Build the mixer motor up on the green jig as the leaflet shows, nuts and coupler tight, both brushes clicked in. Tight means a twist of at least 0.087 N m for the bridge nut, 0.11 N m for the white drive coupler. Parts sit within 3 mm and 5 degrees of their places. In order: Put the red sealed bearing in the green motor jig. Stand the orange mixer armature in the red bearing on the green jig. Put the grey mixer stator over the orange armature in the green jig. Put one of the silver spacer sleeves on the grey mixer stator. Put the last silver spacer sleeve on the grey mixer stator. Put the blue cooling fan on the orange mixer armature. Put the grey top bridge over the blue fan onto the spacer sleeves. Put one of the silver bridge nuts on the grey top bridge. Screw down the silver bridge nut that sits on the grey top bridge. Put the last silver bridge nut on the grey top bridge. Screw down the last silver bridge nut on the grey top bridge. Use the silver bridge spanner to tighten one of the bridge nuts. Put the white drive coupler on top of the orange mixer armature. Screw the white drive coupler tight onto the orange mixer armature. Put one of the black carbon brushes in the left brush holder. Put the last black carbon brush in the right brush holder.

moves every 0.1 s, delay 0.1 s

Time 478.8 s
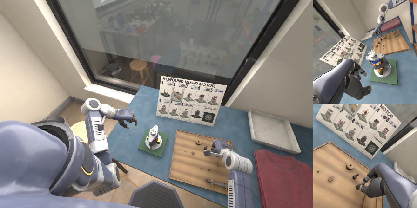C551 R579673303497600501528500596000t515537625i516554626m506544567r490541560l479540554e550632205 L465650334520598494406518472016t515475624i515431626m506456574r490460566l479461560e450634267

R486470510503501510500 L517493514488486498500
R479469515504501512500 L517493514489486497500
R472470520504501513500 L516493513489486496500
R468474523504501514500 L516493512489486495500
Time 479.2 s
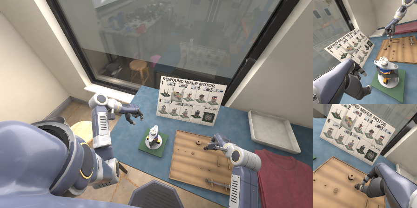C551 R572661308483598506530500595000t515537625i516554626m506544567r490541560l479540554e550633210 L473647340526594480414513450017t515476624i515431626m506456574r490460566l479461560e449633272

R466479525504501514500 L517492512490486495500
R464483526504501514500 L517493512490486494500
R463485526505501514500t502506498i501494498m500500501r499501501l500500501 L517493512490486493500
R462487526505501514500 L517493513490486493500
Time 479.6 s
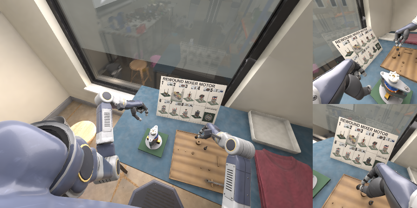C551 R557651320463592512531500595000t515537625i516554626m506544567r490541560l479540554e550634219 L481644345538588471428509431017t515476624i515431626m506456574r490460566l479461560e449632274

R462489525505502514500t502507498 L517493513491487492500
R462490526505502514500 L516494512491487492500
R461491527505501514500i501493498r500500499 L515494512492487492500
R463493526505501514500m500500499e493499515 L514495510494488493500
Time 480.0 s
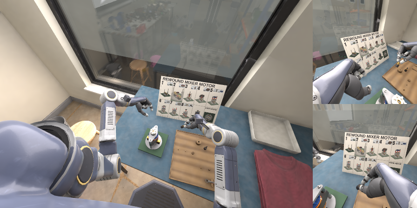C551 R539645333444581520533500594000t515537625i516554626m506544568r490542561l479540555e549634226 L490641351554578468444504417017t515476624i515431626m506456574r490460566l479461560e450632276

R465494523505501512500t501508498l500500499 L512497508495490493500
R468495520504501511500t502509497i502491497m500500498r500500499 L510497506496492494500
R474497518504501510500t502510497i502490496m500501498r500501498l500501498 L508496505497493495500
R479498516504501508500i502489496m500501497r500501498 L507496503498495496500
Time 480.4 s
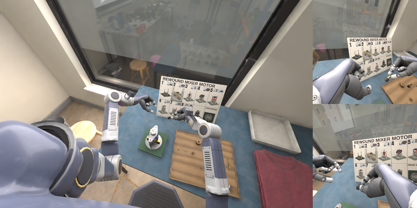C551 R523642344430567525534500594000t515537625i516554626m506544567r490541560l478540554e547633232 L496639355567568470458501409017t515476624i515431626m506456574r490460566l479461560e451632275

R483498512503501506500t501511496i501488495r500501498l500501498 L505497501498496497500
R487498509502501505500t501508497i501492497m500500498r500501498 L503498500
R491498505501501503500t501506498i501494498m500499500r500500499 L501499500
R495499502501501502500m500499502r500500501l501499501
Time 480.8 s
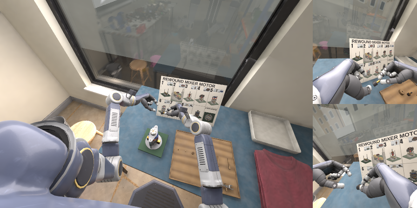C551 R514641351424559529535500593000t515537625i516553626m506545564r490542557l478541552e546633235 L498638357571564473464500407017t515476624i515431626m506456574r490460566l479461560e452633274

Rr500499502l501499502
R500500499m500500503r500499502
hold
hold
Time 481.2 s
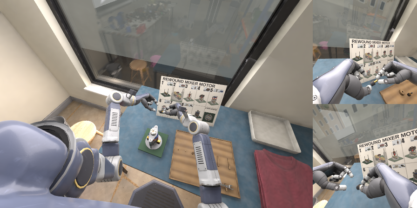C551 R513641352423557530536500593000t515537624i516554626m506544567r490541559l479540553e545633236 L498638357571565473464500407017t515476624i515431626m506456574r490460566l479461560e452632275

L506506496499499500500
L512513493498498500500
L515515492498498500500
L514513493
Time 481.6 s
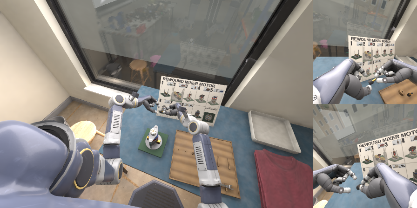C551 R513641352423557530536500593000t515537624i516554626m506544567r490541559l479540554e545633236 L501641356572564473466498406017t515476624i515431626m506456574r490460566l479461560e452633272

L511510494
L508506497
hold
hold
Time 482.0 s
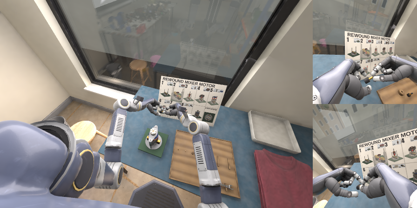C551 R513641352423557530536500593000t515537624i516554626m506544567r490541559l479540554e545633236 L506645354572564473466498406017t515476624i515431626m506456574r490460566l479461560e453633269

hold
Lt500496500i500507499
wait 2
Lt500497500i501504500
Lt500497500i501504500
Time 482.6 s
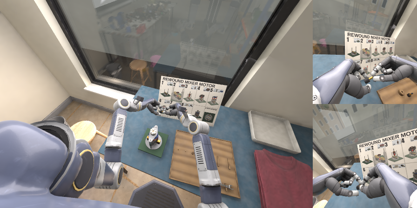C551 R513641352423557530536500593000t515537624i516554626m506544567r490541559l479540554e545633236 L506645354572564473466498406011t515472624i515437625m506456574r490460566l479461560e453633269

hold
Lt500497500i500504500
Lt500496500i500504500
Li500499500
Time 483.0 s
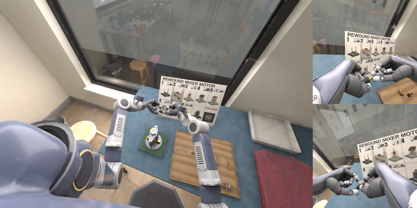C551 R513641352423557530536500593000t516537624i516554626m506544567r490541559l479540554e545633236 L506645354572564473466498406006t515470624i516440625m506456574r490460566l479461560e453633269

Lt500495499i501505498l500500499
Lt502485495i503516494m500500497r500500498l501500498
Lt503476490i505527488r500500497l501500497
Lt503474489i505528487m500500497
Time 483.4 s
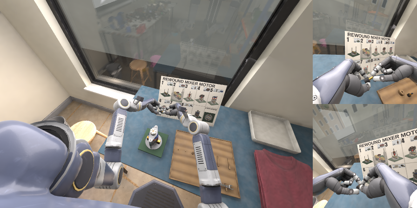C551 R513641352423557530536500593000t516537624i516554626m506544567r490541559l479540554e545633236 L506645354572564473466498406004t515467624i516441625m506456574r490460566l479461559e453633269

Lt503474489i505528486m500500497r500500497l501500497
Lm500500497r500500497
Lm500500497l501500498
Lm500500497r500500497l500500498
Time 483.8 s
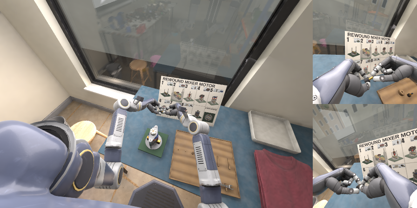C551 R513641352423557530536500593000t516537624i516554626m506544567r490541559l479540554e545633236 L506645354572564473466498406002t516466624i516442625m506456570r490460562l479461556e453633269

hold
Lm500500497r500499497l500500498
hold
Lm500500497r500499498l500499498
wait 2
Rt500503499i500497499 Lm500499498r499499499l500499499
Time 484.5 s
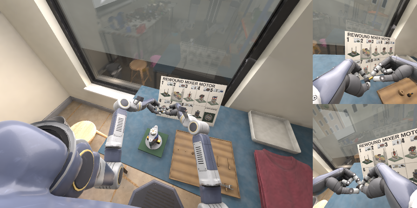C551 R513641352423557530536500593000t516537624i516554626m506544567r490541559l479540554e545633236 L506645354572564473466498406002t516466624i516442625m507456564r491459557l479460552e453633269

Rt500499500i500499500
Rt500498500i500502500
Rt500497500i500503500 Lr500498499l500499500
Rt500497500i499504500
Rt500493500i499509500m500500502r500500502l500500501
Rt500493500i499510500r500500503l500499503
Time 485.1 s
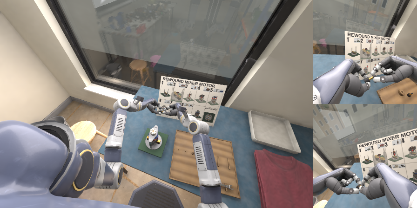C551 R513641352423557530536500593002t515534625i516557626m506544568r490541559l479540554e545633236 L506645354572564473466498406003t515466624i516442625m507455563r490457556l478459551e453633269

Rm500500502r500500503l501498503
Rm500500502r500500503l501498503
Rm500500502l501499502
Rm500500502r500500502
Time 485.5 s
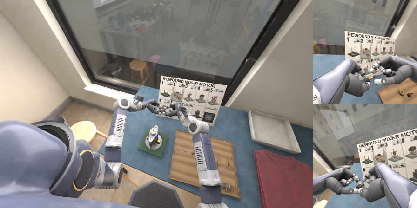C551 R513641352423557530536500593013t515527625i515566626m506544570r490541563l479538557e545633236 L506645354572564473466498406003t515466624i516442625m507455563r490457556l478458551e453633269

Rm500500502r500500502l500500501
R504497497m500500502
R510492495m500500502r500499501l500501501
R516489492500499499500r500499501
R520489488499499498500l500501501
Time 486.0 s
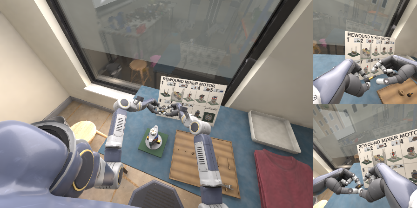C551 R515640351424557530536500593013t515527625i515567626m506544573r490541565l479538559e546633235 L506645354572564473466498406003t515466624i516442625m507455563r490457556l478458551e453633269

R525491483498499496500m500500501 L498502497500500502500
R531495477498498493500 L492506495499501505500
R536498471497498492500 L486510492499501508500
R538498468497498491500 L481513490499502510500
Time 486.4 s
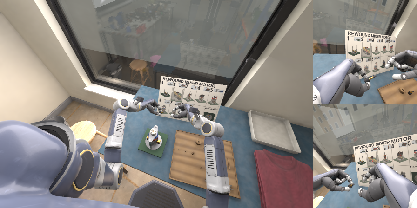C551 R526636344427563527535500594013t515527625i515567626m507544574r490540566l479539559e547633232 L504647353569566472466496406003t515466624i516442625m507455563r490457556l478458551e452633269

R539499467497497491500 L478517488498503512500
R539499467497497491500 L475520487497504514500
R539500468497497490500 L472522486497504516500
R539500468497497490500 L471523485497504516500
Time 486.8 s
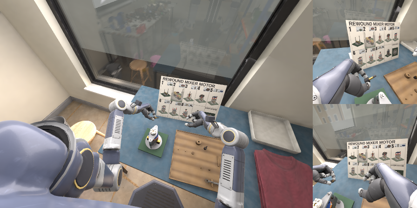C551 R543636329436573522532500595013t515527625i515567626m507544574r490540566l479539560e549634226 L493655349555577467464487408003t515466624i516442625m507455563r490457556l478458551e452634267

R539500468497498491500 L472523484497504516500
R539500468497498491500 L474523484498504516500
R539500467497497490500 L477523484498504515500
R539501467497497490500 L478521485498503514500
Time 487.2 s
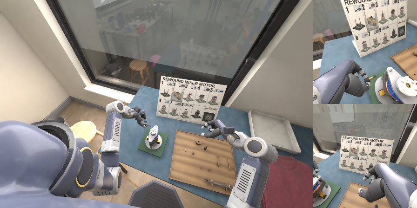C551 R561637315446583517529499596013t515527625i515567626m507544574r490540566l479539560e549634223 L480666342533586462463475411003t515466624i516442625m507455563r490457556l478458551e452634264

R539502467497498491500 L481518486498503513500
R539502467497498491500 L486516486498503511500
R539502467497497490500 L494513487499502508500
R539504468497497490500 L504508489500501505500
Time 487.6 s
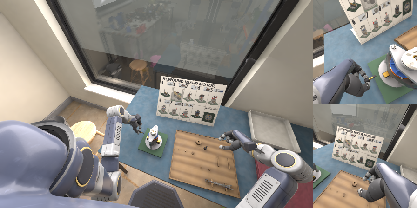C551 R579638300459590511525500597013t515527625i515567626m507544574r490540566l479539560e549634224 L471675336514590458465465413003t515466624i516442625m507455563r490457556l478458551e453634260

R537503470498498491500 L509503492500501503500
R534501472498498491500 L509501495
R530500475498498492500 L506500497
R526501477498498493500
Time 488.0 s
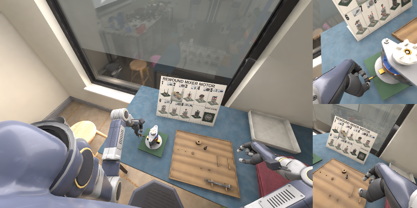C551 R596639286472596507522499598013t515527625i515567626m507544574r490540566l479539560e550634230 L473677332509590457465463414003t515466624i516442625m507455563r490457556l478458551e453634257

R521501481498498494500
R517500484499499495500e505498512
R513500488499500496500
R508501492
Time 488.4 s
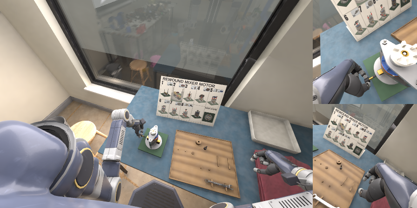C551 R606640277480598504520500598013t515527625i515567626m507544574r490540566l479539560e554633235 L474677332509590457465463414003t515466624i516442625m507455563r490457556l478458551e453634256

R505500494500499499500
R502500497
hold
hold
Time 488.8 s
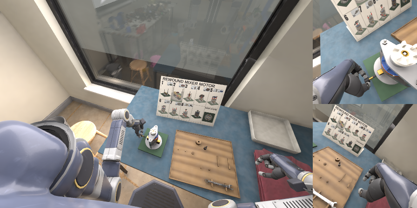C551 R609640275482598504519500598013t515527625i515567626m507544574r490540566l479539560e555633236 L474677332509590457465463414003t515466624i516442625m507455563r490457556l478458551e453634256

hold
L502500500500499500500
L504500501
hold
hold
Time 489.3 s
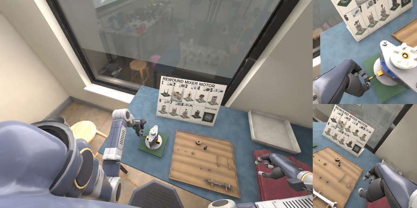C551 R609640275482598504519500598013t515527625i515567626m507544574r490540566l479539560e555633236 L475678333509590457466463414003t515466624i516442625m507455563r490457556l478458551e453634257

hold
L501500499499499500500
L503500499
L503500499500499500500
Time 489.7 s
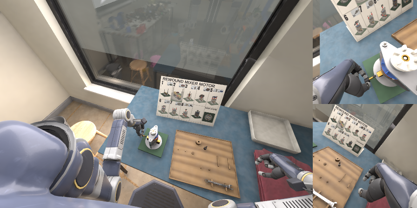C551 R609640275482598504519500598013t515527625i515567626m507544574r490540566l479539560e555633236 L475678333510590457467462414003t515466624i516442625m507455563r490457556l478458551e453634257

L503500498
L503500498
L503499498
L503499498
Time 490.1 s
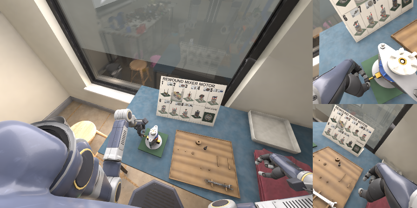C551 R609640275482598504519500598013t515527625i515567626m507544574r490540566l479539560e555633236 L477678332510590457468462413003t515466624i516442625m507455563r490456556l478458551e452634257

L503500497
L503500498
hold
hold
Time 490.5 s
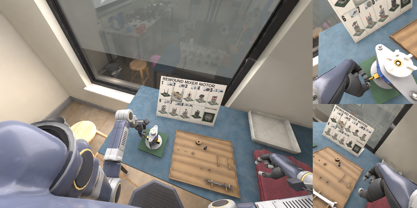C551 R609640275482598504519500598013t515527625i515567626m507544574r490540566l479539560e555633236 L478678332510590457468462413003t514466624i516442625m507455563r490456556l478458551e452634256

hold
L501499498
L503499498
L504499498
L505499497
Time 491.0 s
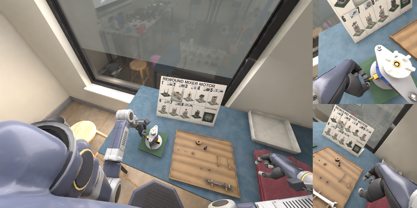C551 R609640275482598503519500598013t515527625i515567626m507544574r490540566l479539560e555633236 L479678331510590457468462413003t514466624i516442625m507455563r490457556l478458551e453634256

L506499496
L507499496
L507499496
L507499496
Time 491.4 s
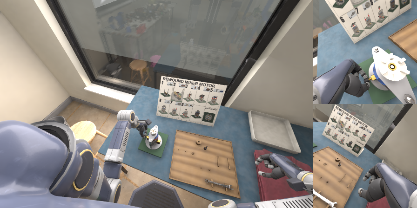C551 R609640275482598503519500598013t515527625i515567626m507544574r490540566l479539560e555633236 L481678331510590457468462413003t513466623i516442625m507455563r490457556l478458551e453634256

L508499496
L508499495t507474489
L509499495
L510499495
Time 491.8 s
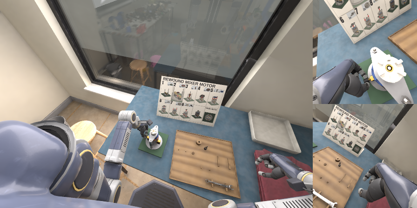C551 R609640275483598503519500598013t515527625i515567626m507544574r490540566l479539560e555633236 L482678330510590457468462413002t513466623i516442625m507455563r490457556l478458551e453634255

L509498495
hold
hold
hold
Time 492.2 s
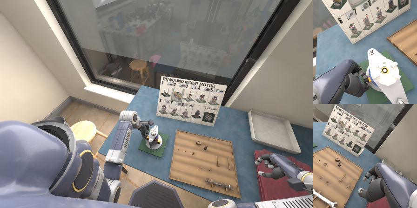C551 R609640275483598503519500598013t515527625i515567626m507544574r490540566l479539560e555633236 L483678329510590457468462413002t513466623i516442625m507455563r490456556l478458551e453634255

hold
L504499497
R501500498 L502499498
L501499498
L500499498
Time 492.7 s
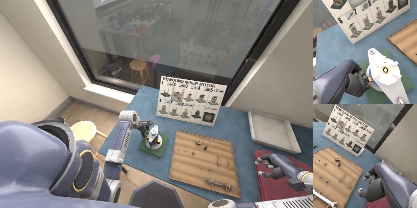C551 R609640275483598503519500598013t515527625i515567626m507544574r490540566l479539560e555633236 L483678330510590457468462413003t514466624i516442625m507455563r490456556l478458551e453634255

L499499499t507474489i505527487
L498499500
L498499500
L498499500
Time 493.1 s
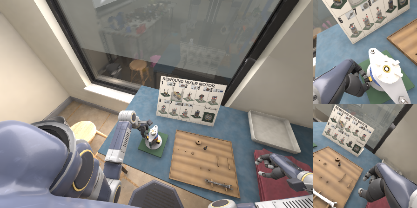C551 R609640275482598504519500598013t515527625i515567626m507544574r490540566l479539560e555633236 L482678330510590457467462413003t516466624i517442625m507455563r490456556l478458551e452634255

L498499500
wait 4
Lt502486496i501514495
Lt499500500i500501500
Lt500502500i500499500
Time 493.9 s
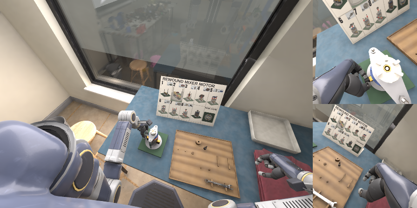C551 R609640275482598504519500598013t515527625i515567626m507544574r490540566l479539560e554633236 L482678330510590457467462413003t516467624i516442625m507455563r490457556l478458551e452634255

Lt501502500i501498500
Lt500503500i500497500
Lt500507500i500491500m500500502r500501502l500501501
Lt499507500i499492500m500503504r500502505l500501503
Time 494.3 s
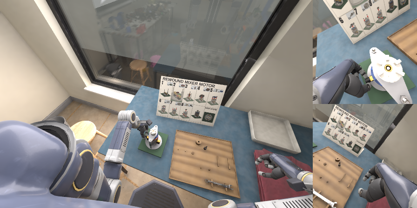C551 R609640275482598504519500598013t515527625i515567626m507544574r490540566l479539560e555633236 L482678330510590457468462413008t516470624i517439626m507455563r490457556l478458551e452634255

Lt499505500m500501506r500502504
Lm500500506r500502507l501502506
Li499499500m500500506l501500503
L496499500m500500506r500501505l500500503
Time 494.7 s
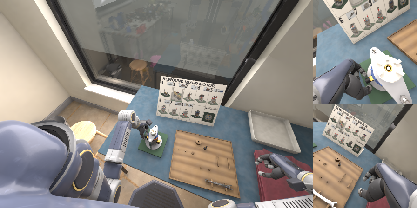C551 R609640275482598504519500598013t515527625i515567626m507544574r490540566l479539560e555633236 L482678330510590457468462413017t515476624i516431626m507456569r490459562l478461556e452634255

L491497502m500501504l500500502
L487494504m500500502l500501503
L485494505
L481492506
